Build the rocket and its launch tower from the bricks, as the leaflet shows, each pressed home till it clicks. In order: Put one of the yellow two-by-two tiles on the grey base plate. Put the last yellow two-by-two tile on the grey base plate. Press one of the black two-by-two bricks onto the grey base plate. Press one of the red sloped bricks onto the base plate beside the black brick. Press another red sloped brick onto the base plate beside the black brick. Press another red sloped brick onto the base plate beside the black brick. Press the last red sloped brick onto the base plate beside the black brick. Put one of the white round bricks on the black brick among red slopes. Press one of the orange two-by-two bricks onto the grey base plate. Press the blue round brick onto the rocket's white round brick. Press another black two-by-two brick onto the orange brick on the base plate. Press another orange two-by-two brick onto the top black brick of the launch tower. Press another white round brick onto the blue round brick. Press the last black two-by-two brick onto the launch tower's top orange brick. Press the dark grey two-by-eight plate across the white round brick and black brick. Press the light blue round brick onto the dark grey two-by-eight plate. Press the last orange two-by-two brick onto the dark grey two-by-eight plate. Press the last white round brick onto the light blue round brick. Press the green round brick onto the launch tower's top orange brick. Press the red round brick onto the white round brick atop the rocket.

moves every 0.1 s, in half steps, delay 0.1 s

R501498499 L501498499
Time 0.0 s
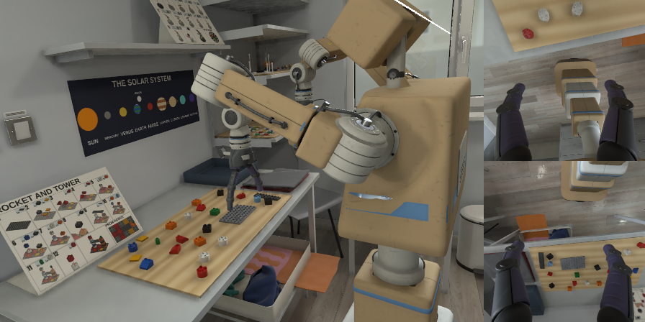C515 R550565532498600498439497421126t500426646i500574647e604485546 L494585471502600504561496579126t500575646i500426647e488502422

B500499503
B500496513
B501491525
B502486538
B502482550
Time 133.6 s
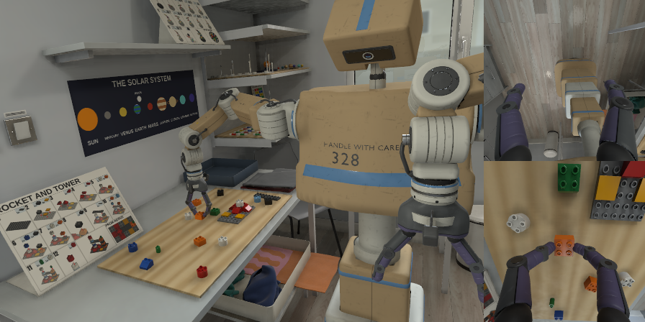C515 R451631548502600499588498452026t500478646i500521646e493527558 L567585363496600501413496549126t500575646i500426647e616503364

R605496505e557454509
R586498504e534450499
R558504503e518466497
R538508503e509484498
R520504502e502494499
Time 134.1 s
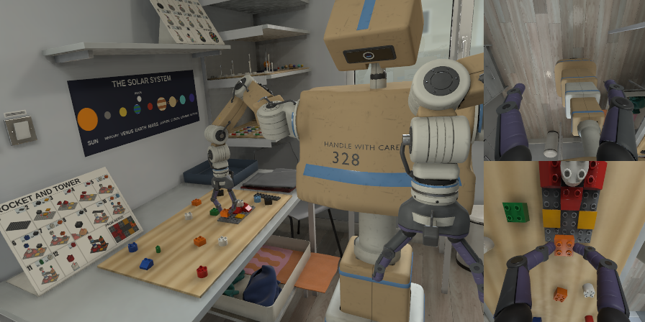C515 R474631549502600499587498452026t500478646i500521646e506517560 L567585363496600501413496549126t500575646i500426647e616503364

hold
hold
hold
R500506503t500513495i500481493
R498514504498502501500t500517494i500476491e486506498
R500512503t500518494i500475490e481500495
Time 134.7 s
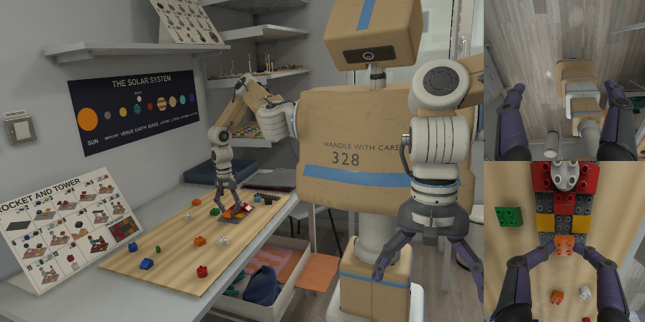C515 R476633550502600498587497452026t500478645i500521646e505517560 L567585363495600501413496549126t500575646i500426647e616503364

R501506502e484496495
hold
R503498500501500502500t500517493
hold
hold
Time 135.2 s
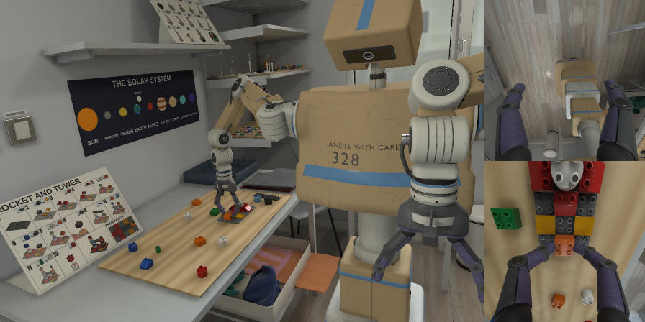C515 R475635550502600498587498451026t500479646i500521646e504517559 L567585363496600501413496549126t500575646i500426647e616503364

R501498502
R501502502e482498493
R501504502e478494492
R503506500e478494492
R503506500500500500500e484502495
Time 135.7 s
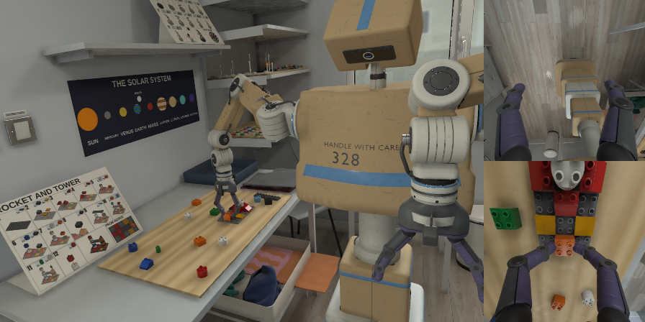C515 R475635550502600498587498451025t500479645i500521646e501516559 L567585363496600501413496549126t500575646i500426647e616503364

R504510502e484504495
R504512502e481508495
R503510500e484504495
R503508500
hold
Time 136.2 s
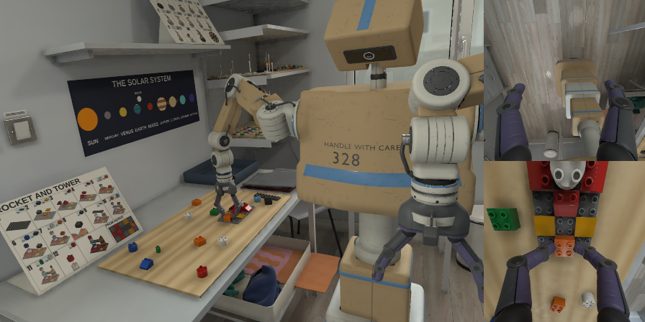C515 R475637550502600498587498451025t500479645i500521646e498515557 L567585363495600501413496549126t500575646i500426647e616503364

R503502500
R503496500
hold
hold
hold
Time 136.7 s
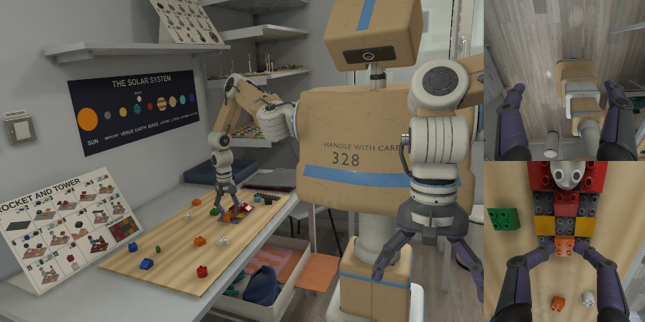C515 R475636550502600498587497451025t500479645i500521646e498514557 L567585363496600501413496549126t500575646i500426647e616503364

Rt500513496i500481493
Rt500504499i500493498
Rt500499500i500501500
Rt500497500i500503500
Rt500497500i500504500
hold
Ri500503500
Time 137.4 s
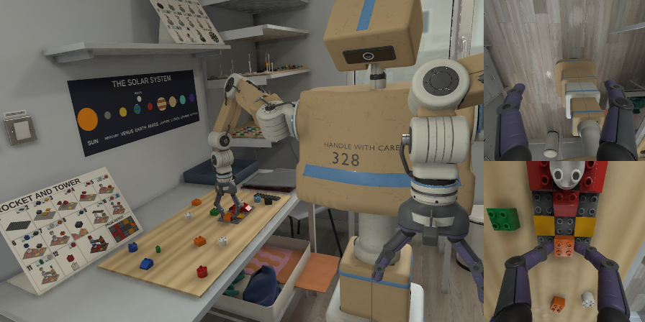C515 R475636550502600498587498451033t500475646i500524646e498515557 L567585363496600501413496549126t500575646i500426647e616503364

Rt500499500
Rt500499500
Rt500499500i500501500
hold
Rt500499500
hold
R503494500t500499500i500501500
R497476500500498500500
R485456494502494499500e484460479
R453454478506480498500e447458460
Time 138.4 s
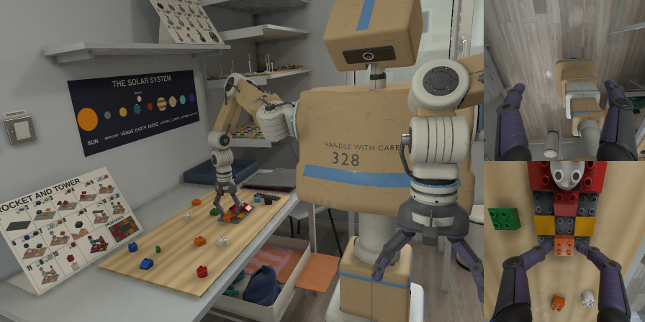C515 R474633550502600498588498452039t500472646i500527646e497510555 L567585363496600501413496549126t500575646i500426647e616503364

R418468460509464495500
R394484448512450496500
R386494444513444497500
R386498441516438498500
R388496440517436499500
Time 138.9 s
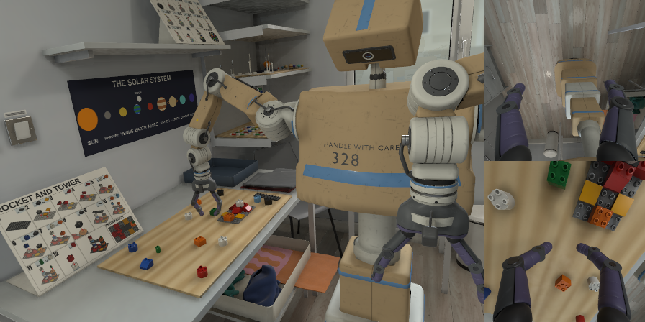C515 R454628541504600508598497482039t500472646i500528646e479509545 L567585363496600501413496549126t500575646i500426647e616503364

R390496443518434504500
R391498445518432507500
R393498447516434508500
R389498445516434511500
R388496447514438512500
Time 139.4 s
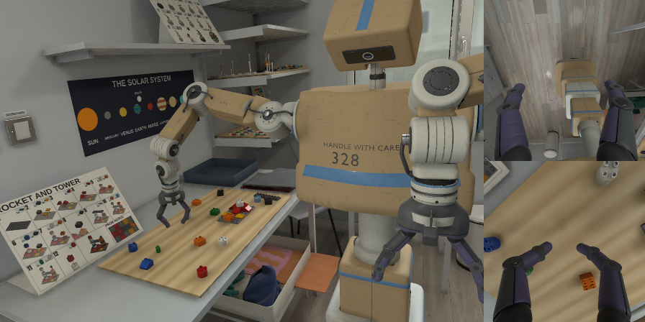C515 R424628527494597522592497540039t500472646i500528646e463520532 L567585363495600501413496549126t500575646i500426647e617502363

R388496450514442512500
R396496454511450511500
R411496460509462511500
R436498473505476509500
R459500483
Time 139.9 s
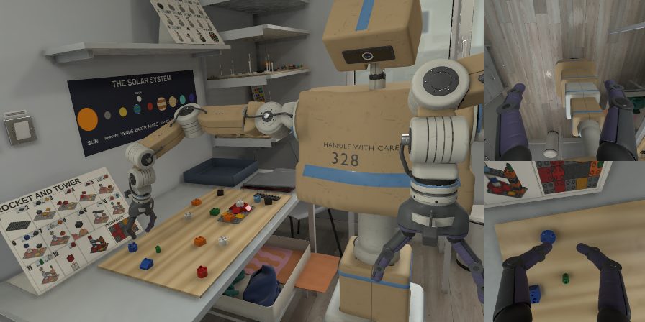C515 R396628515476594524564497576039t500472646i500528646e455536523 L567585363495600501413496549126t500575646i500426647e617502363

R481498492501496504500
R495496496
R501496502
hold
hold
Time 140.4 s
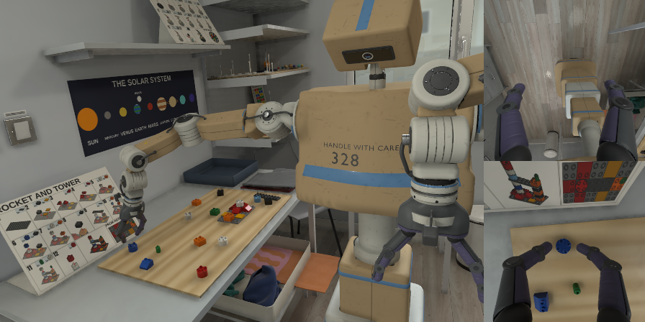C515 R390629513472593524560498580039t500472646i500528646e454541520 L567585363495600501413496549126t500575646i500426647e617502363

hold
R506516498
R506534495501498502500
R505536496
R504526499
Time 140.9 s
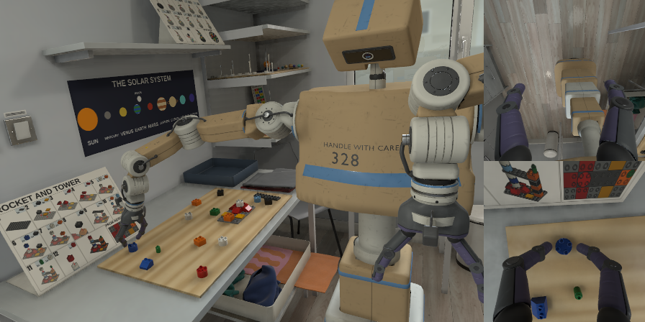C515 R391634512472593524559497580039t500472646i500528646e454543519 L567585363496600501413496549126t500575646i500426647e617502363

R504516502
R503510500
hold
hold
hold
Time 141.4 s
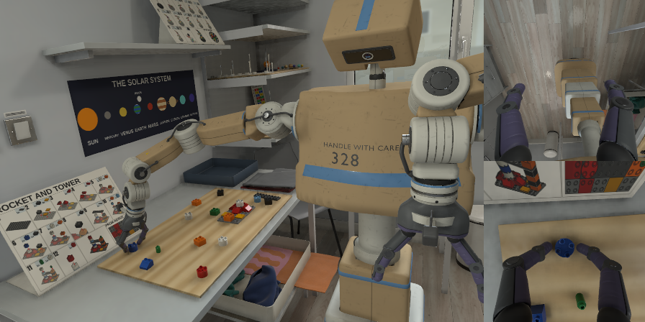C515 R390638512471593524559498580039t500472646i500528646e454546517 L567585363496600501413496549126t500575646i500426647e617502363

hold
hold
R506494501
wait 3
R504496502
Rt500505500i500495500
Rt500511500i500489500
R504496502t500511500i500489500
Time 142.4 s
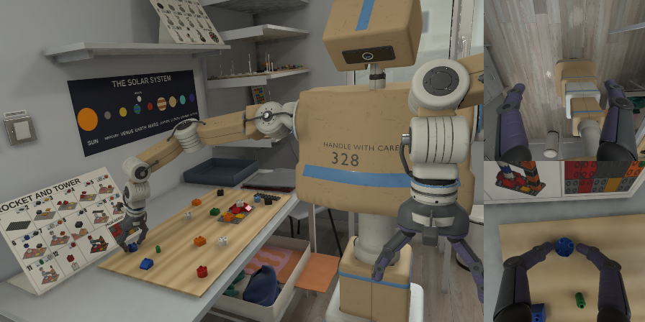C515 R391638512471593524559498580034t500475646i500525646e454546518 L567585363496600501413496549126t500575646i500426647e617502363

Rt500508500i500495500
Rt500501499i500495498
Rt500504497i500489496
Rt500507496i500486494
Ri500488496
Rt500510497i500487496
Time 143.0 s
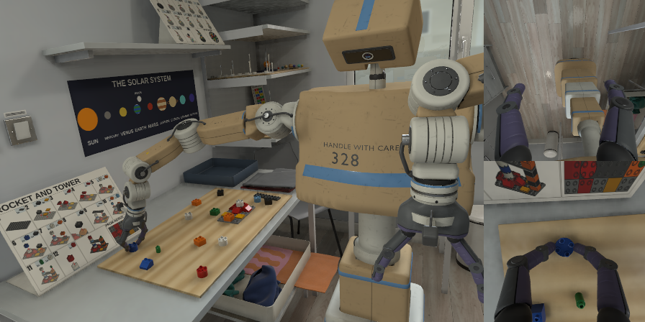C515 R391638512472593524559498580027t500478646i500521646e454546518 L567585363496600501413496549126t500575646i500426647e617502363

hold
hold
R512478506
R524462514498504501500
R553458532498524501500
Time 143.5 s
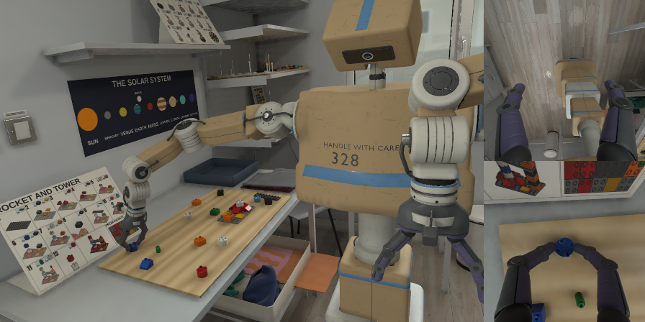C515 R391637512471593524560498580027t500478646i500522646e454544519 L567585363496600501413496549126t500575646i500426647e617502363

R579466550499546498500
R597476559499564498500
R600484564499574498500e512470521
R597488564500580497500e511482517
R589490560500580497500
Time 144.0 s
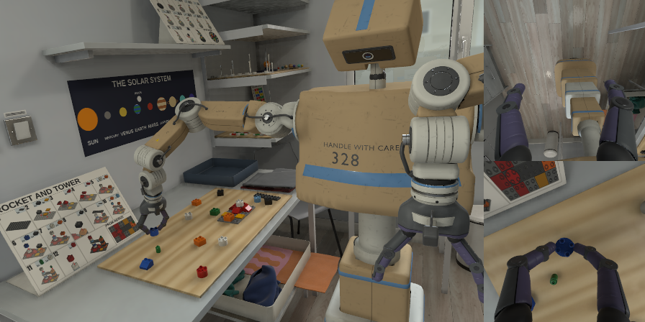C515 R413629525485593533590499544027t500479646i500522646e458528527 L567585363496600501413496549126t500575646i500426647e617502363

R588490558500582497500
R583488555499580498500
R584488553499580498500
R583488555500580497500
R579488553500580497500
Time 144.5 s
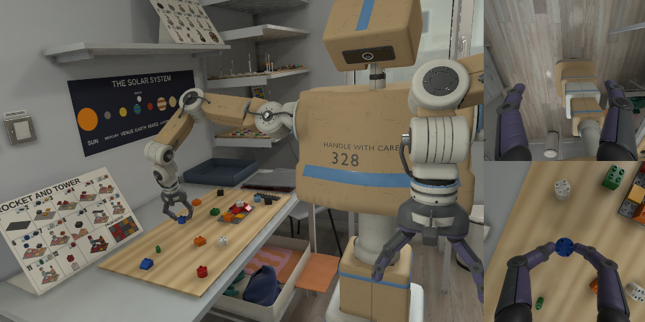C515 R434628538508593535598498481027t500479646i500522646e461522530 L567585363496600501413496549126t500575646i500426647e617502363

R580488554499582498500
R581488556500580500500
R583488557499578498500e534482534
R587486559499580498500e542484541
R591486561499580498500e547488544
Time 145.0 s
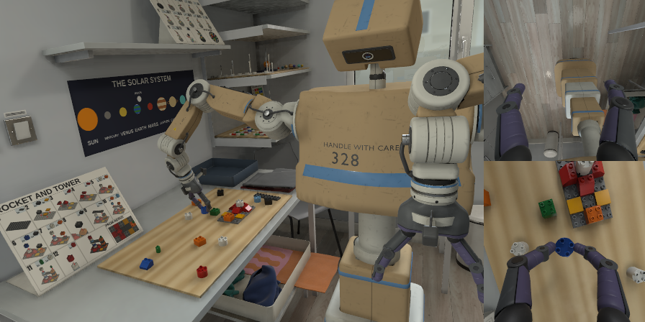C515 R456625552531593519557497418027t500479646i500522646e471515539 L567585363496600501413496549126t500575646i500426647e617503363

R595486563500578500500
R597486566500576500500
R592488560499566498500
R582490553499552498500
R558498539500532500500
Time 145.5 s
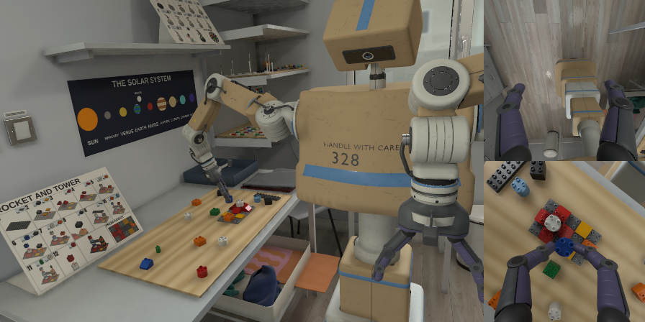C515 R477623565537593498500497400027t500479646i500522646e483513549 L567585363495600501413496549126t500575646i500426647e617503363

R537502525500514500500
R517502509
hold
hold
hold
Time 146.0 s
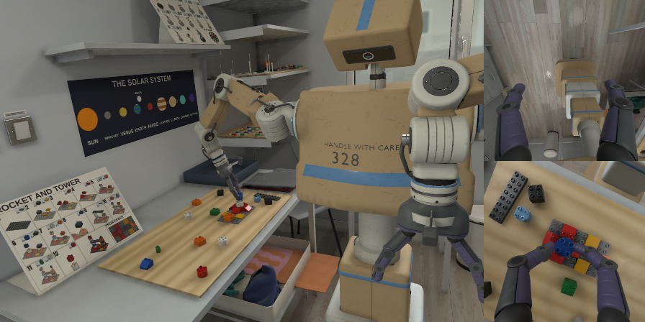C515 R485623570536593492486497401027t500479646i500522646e489513553 L567585363496600501413496549126t500575646i500426647e616503364

hold
hold
R501498502
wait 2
R502498499
hold
R503498500t500511497i500484495
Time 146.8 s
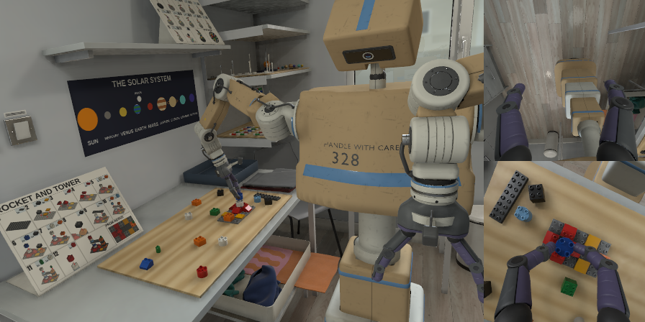C515 R485623570536593492486497401027t500479646i500522646e489513552 L567585363496600501413496549126t500575646i500426647e616503364

R502502503t500515495i500478492
R502504503502500499500i500477491
R502504503
R503502500
R503502500
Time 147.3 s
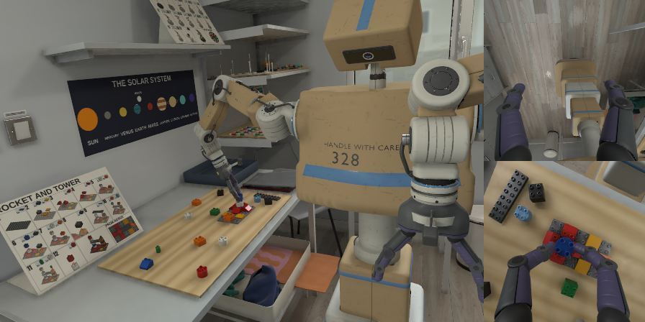C515 R485624570537593493486498401026t500479646i500521646e488514552 L567585363496600501413496549126t500575646i500426647e616503364

hold
hold
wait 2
R501498502501498502500
R501500502
R501502502
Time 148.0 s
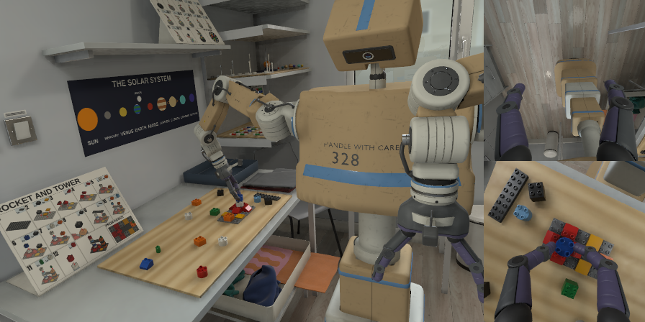C515 R485625571536593494487498401026t500479646i500521646e488515552 L567585363496600501413496549126t500575646i500426647e616503364

R501504502
R501506502
R503508500
R503510500
R501512502
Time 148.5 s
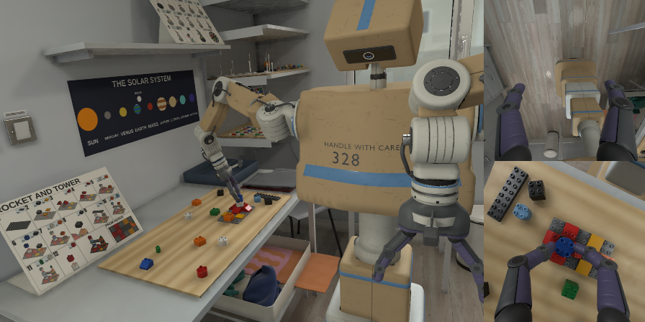C515 R485626571537593494487498401026t500479646i500521646e487516553 L567585363495600501413496549126t500575646i500426647e616503364

R501512502
hold
hold
R501502502
R500498500
hold
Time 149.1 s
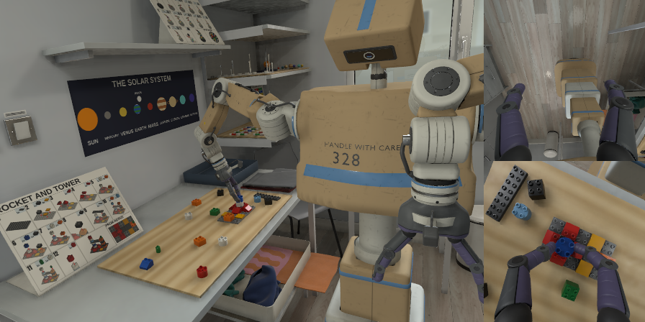C515 R485627571537593493487498401026t500479645i500521646e487516553 L567585363495600501413496549126t500575646i500426647e616503364

R503498500
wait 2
Rt500511496i500483495
Rt500504499i500494499
R503500500t500499500i500501500
Rt500497500i500503500
Rt500496500i500504500
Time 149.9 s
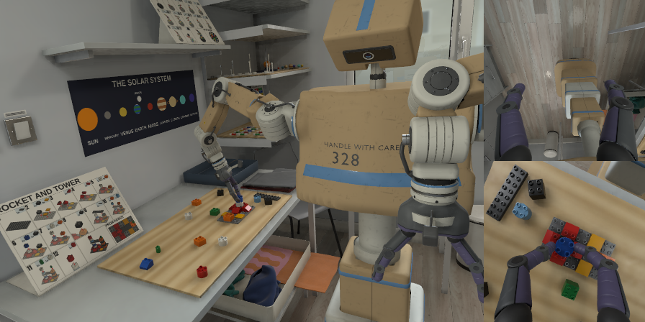C515 R485627571536593494487498401028t500478646i500522646e487516553 L567585363496600501413496549126t500575646i500426647e616503364

hold
Rt500498500i500501500
Rt500498500i500501500
hold
hold
Ri500501500
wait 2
R503474500t500499500i500501500
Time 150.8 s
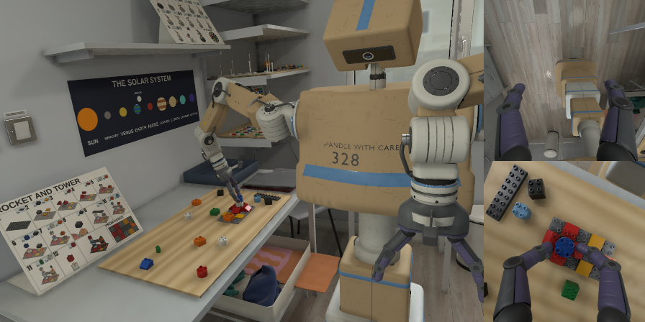C515 R485627571536593494487498401038t500473646i500527646e487516553 L567585363496600501413496549126t500575646i500426647e616503364

R502452493500500503500
R502448460500498510500
R500462422500494520500
R499496394502492526500
R498524383502490529500e519480498
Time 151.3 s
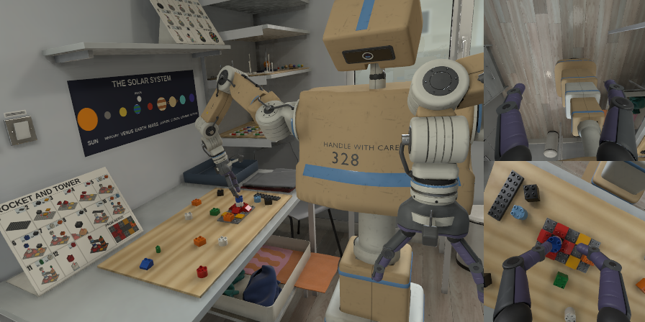C515 R484619563530595495489498401039t500472646i500528646e494506552 L567585363496600501413496549126t500575646i500426647e616503363

R497540376499490531500e477488483
R499542374498492530500e459504483
R501538383498494527500
R501532400497494522500
R502522430498496514500
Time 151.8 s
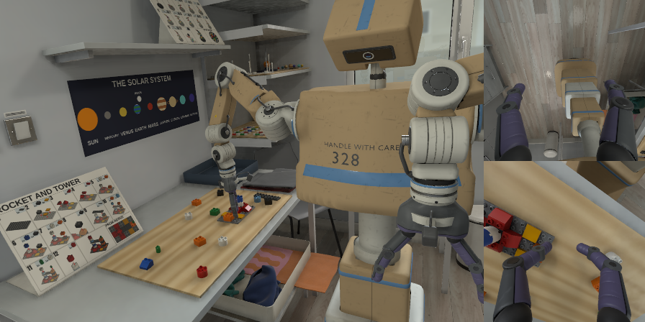C515 R482629530504600498498498400039t500472646i500528646e489507550 L567585363496600501413496549126t500575646i500426647e616503364

R502514453499498508500
R500506477
hold
R503498500
hold
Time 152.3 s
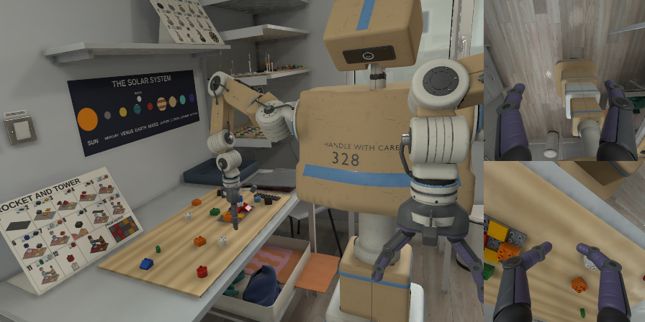C515 R482632521499600498499498400039t500472646i500528646e485511550 L567585363496600501413496549126t500575646i500426647e616502364

R503496500
R503486500e482478483 L503488500e496498498
R504470502e464454467 L503470500e496488495
R504456502e456436456 L503454500e498476494
R503450500e460436458 L503450500e496472495
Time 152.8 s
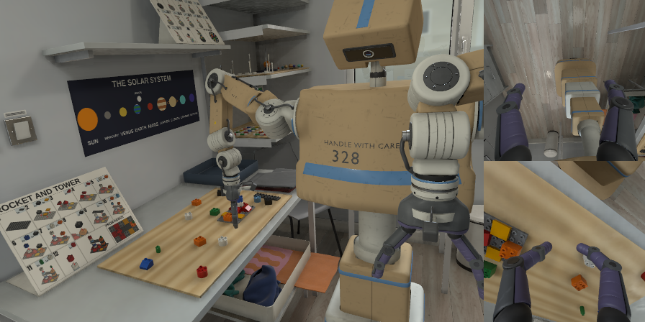C515 R482628521499600498499498400039t500472646i500528646e480503544 L567581363495600501413496549126t500575646i500426647e616500363

R503454500e462444461 L504456502e496474495
R504466502e463462465 L504468502e495484494
Re470480470 Le495498494
hold
hold
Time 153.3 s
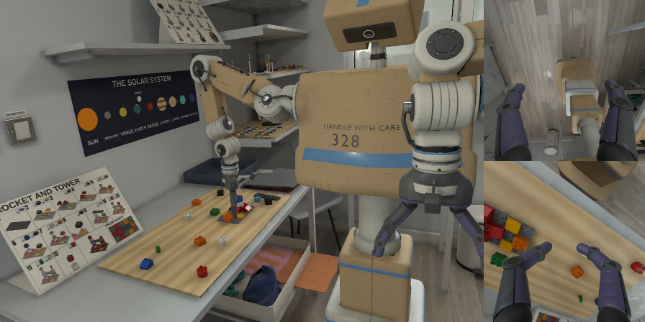C515 R482620521499600498499498400039t500472646i500528646e472495536 L567573363495600501413495549126t500575646i500426647e616497361

hold
hold
hold
B493500500
B482500500
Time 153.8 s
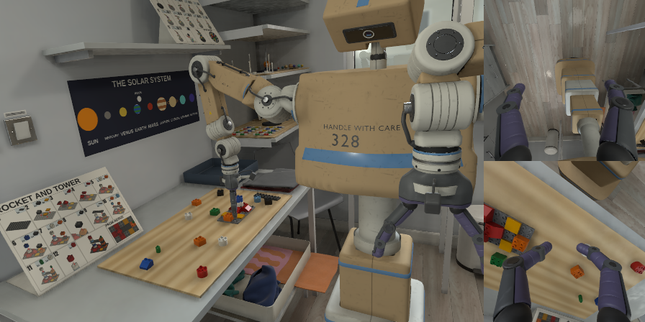C515 R482620521499600497499497400039t500472646i500528646e473495537 L567573363495600501413496549126t500575646i500426647e617497362

B469500500
B457500500
B446500500
B440500501
B435500501
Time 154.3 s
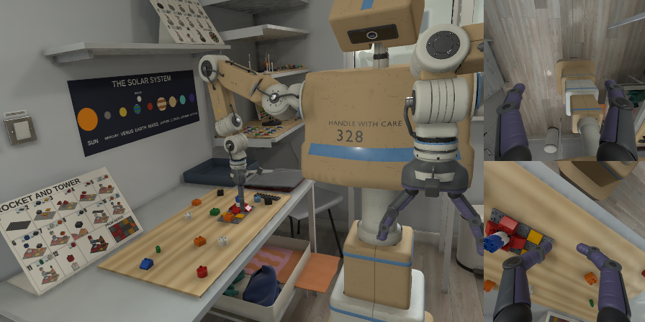C515 R492620539499600497499497400039t500472646i500528646e484495557 L577573382495600501413496549126t500575646i500426647e628497382

B432500500
B433500500
B435499500
B439499500
B447500500
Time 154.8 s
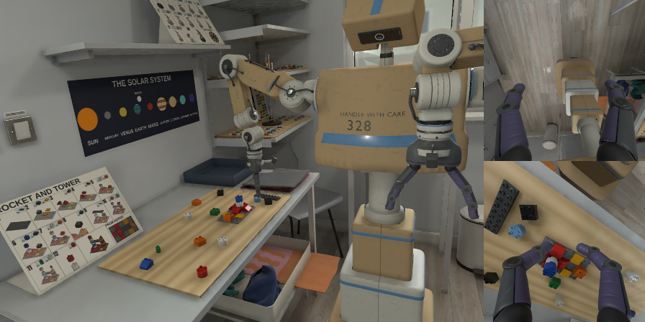C515 R507620566499600497500497400039t500472646i500528646e497495581 L592573408495600501413496549126t500575646i500426647e641497406

B458500500
B470500500
R499498496500500500500 B483500500
hold
hold
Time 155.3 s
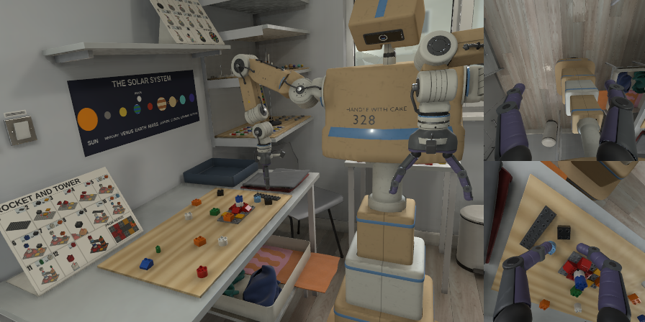C515 R517620584499600497500497400039t500472646i500528646e506495598 L602573426495600501413496549126t500575646i500426647e651497423

hold
hold
hold
hold
hold
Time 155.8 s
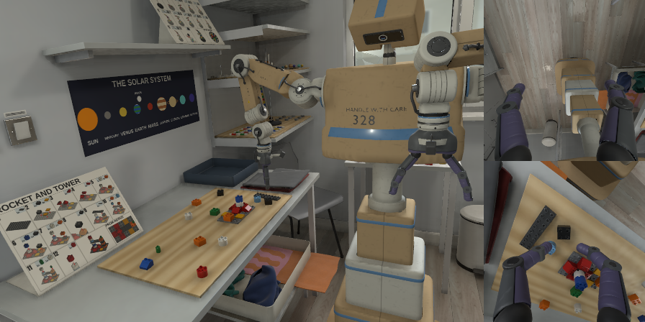C515 R516620583499600497500497400039t500472646i500528646e506495598 L602573425496600501413496549126t500575646i500426647e651497423

hold
R503518500
R503536500
R503542500
R503532500
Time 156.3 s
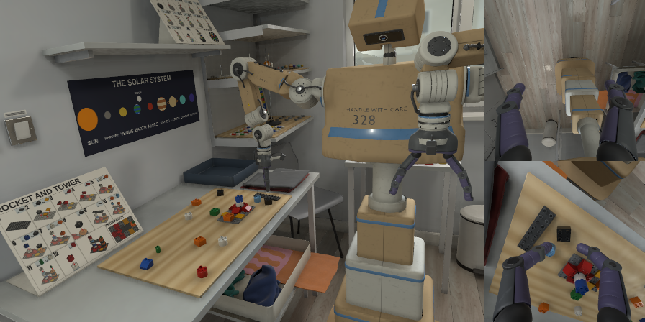C515 R516624583499600497500497400039t500472646i500528646e504499598 L602573425495600501413496549126t500575646i500426647e651497423

R503516500
R503504500
hold
hold
hold
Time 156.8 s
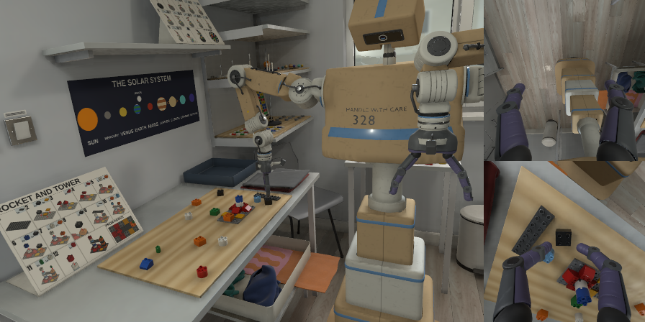C515 R516629583499600497500497400039t500472646i500528646e502504598 L602573425496600501413496549126t500575646i500426647e651497423

hold
R504498502
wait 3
R502516503500498500500
R504534505500496500500
R502538503
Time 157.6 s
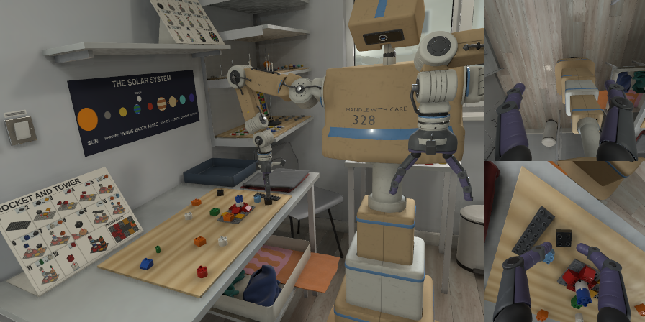C515 R516630583499600497500497400039t500472646i500528646e501506598 L602573425495600501413496549126t500575646i500426647e651497423

R501528502
R501516502500500500500
R502508503
R504504502
hold
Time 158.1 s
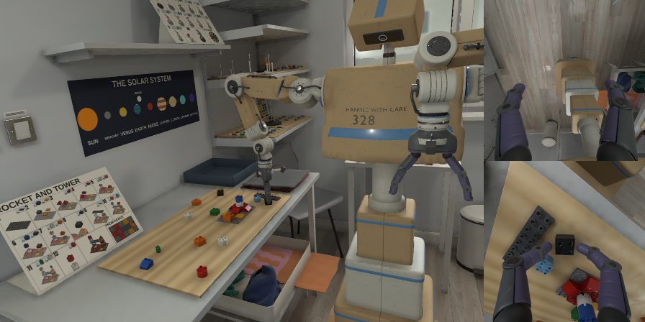C515 R516637583499600497501497400039t500472646i500528646e498513596 L602573425495600501413496549126t500575646i500426647e651497423

hold
Rt500506500i500494500
Rt500512500i500488500
Rt500512500
Rt500505500i500495500
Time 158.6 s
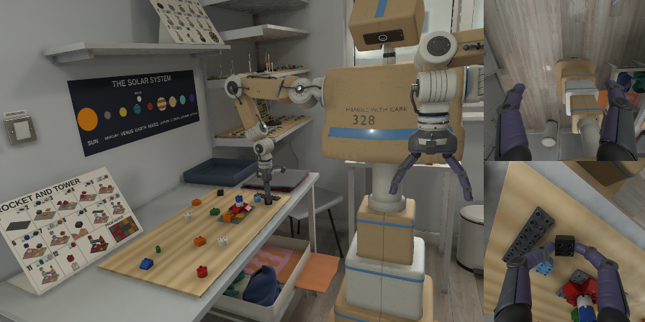C515 R516638583499600497501497400028t500478646i500523647e498514596 L602573425496600501413496549126t500575646i500426647e651497423

Rt500503498i500493497
Rt500507496i500486494
Rt500510495i500483493
Ri500485495
Rt500512496i500485495
